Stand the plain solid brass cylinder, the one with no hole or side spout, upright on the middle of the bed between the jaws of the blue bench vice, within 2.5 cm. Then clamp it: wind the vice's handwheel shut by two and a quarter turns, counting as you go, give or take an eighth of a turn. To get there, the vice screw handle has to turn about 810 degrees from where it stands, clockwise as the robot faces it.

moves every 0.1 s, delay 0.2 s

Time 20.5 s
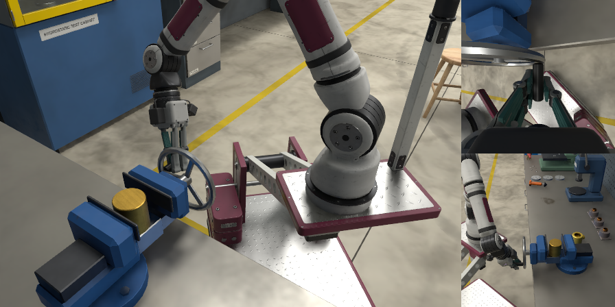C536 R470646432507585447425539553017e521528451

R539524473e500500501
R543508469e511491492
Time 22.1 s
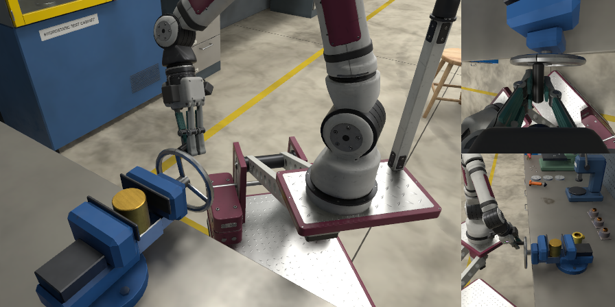C536 R477624426509585447425540552017e535519444

R493552505e469520517
R508552495e477516512
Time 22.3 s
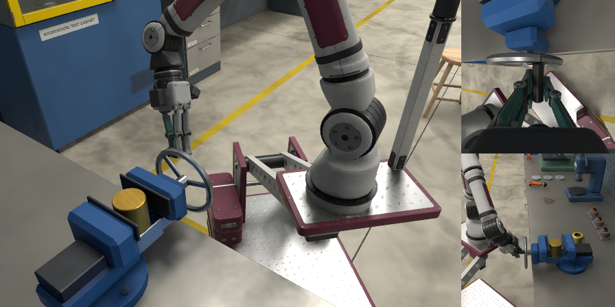C536 R470633430509584447425541552017e527524450

R521546486e484512507
R533538477e491506502
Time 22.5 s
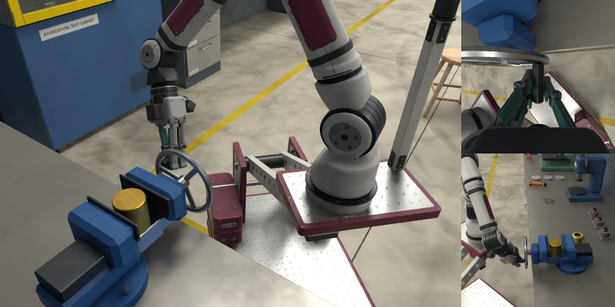C536 R469644431508584447425540553016e521528453

R542526471e499499497
R547507468e512489490
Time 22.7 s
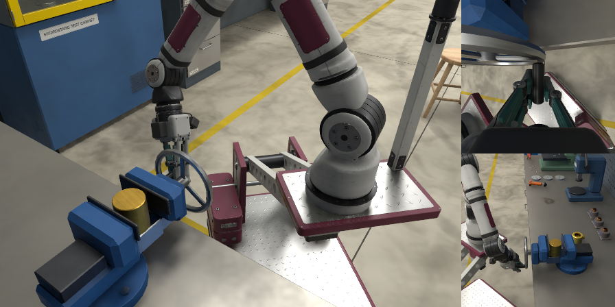C536 R473654428507584447425540553016e518530454

R545489469e525480482
R539472473501500500500e538473475
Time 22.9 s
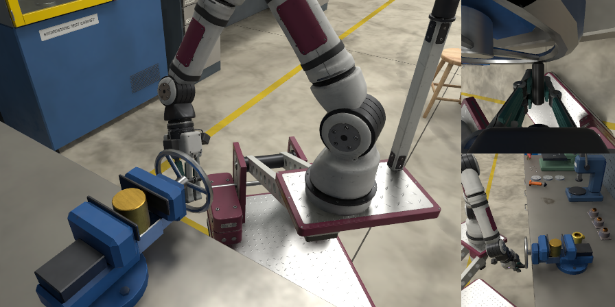C536 R482660421507585447425540553016e520529453

R531461478e548471469
R518453487e552475468
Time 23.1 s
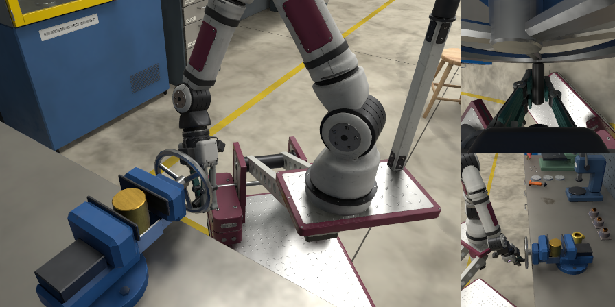C536 R491656414508585447425540553016e528523448

R506447495
R492447505
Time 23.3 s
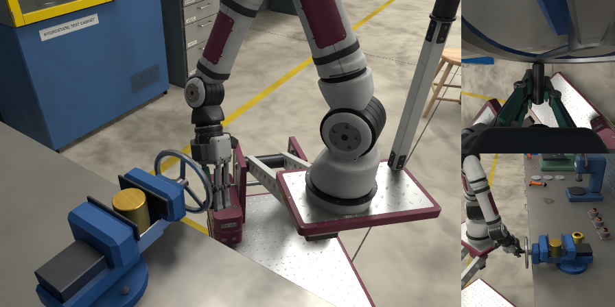C536 R497647410507585448425539553017e539518441

R481450513
R472459519
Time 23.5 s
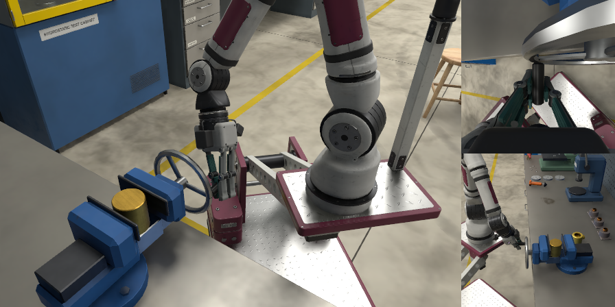C536 R497636410507585448424538553017e548515436

R467469522
R460483527
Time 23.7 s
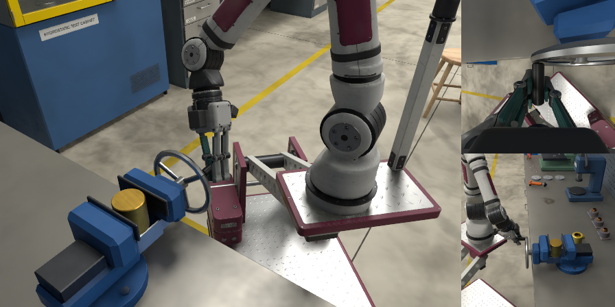C536 R491627414508585448425540553016e548515436

R456497529
R460517528e461517529
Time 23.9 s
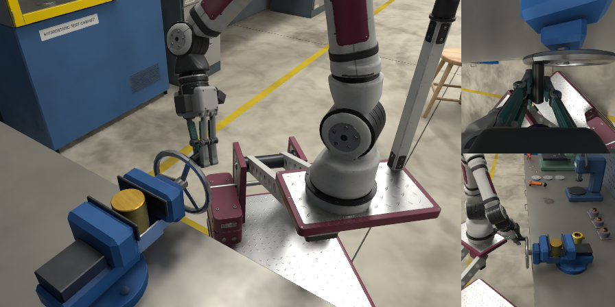C536 R484623418509585448425540553016e544516439

R466534524
R479546514
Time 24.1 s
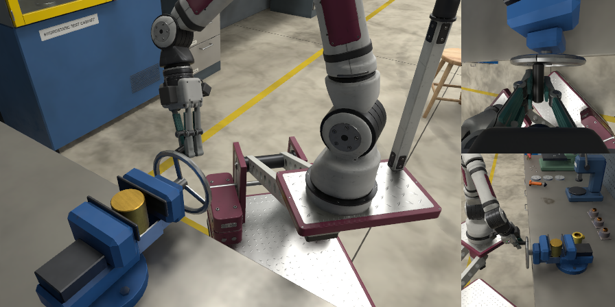C536 R475624424509585448425540552017e535520445

R492552505
R507552495
